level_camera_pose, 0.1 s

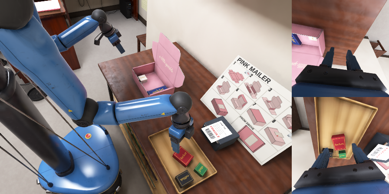R 167 659 325, 18 97 -15, 66 -1 75, 72. L -131 606 896, 38 90 18, -42 0 91, 40. Base. Camera 764, 2 76 65, 100 -3 0
R542665331518597485566499575072 L467651474538590518458500591040 B500500500

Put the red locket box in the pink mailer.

R542665328517597483568500573072 L467651474538591518457500590040
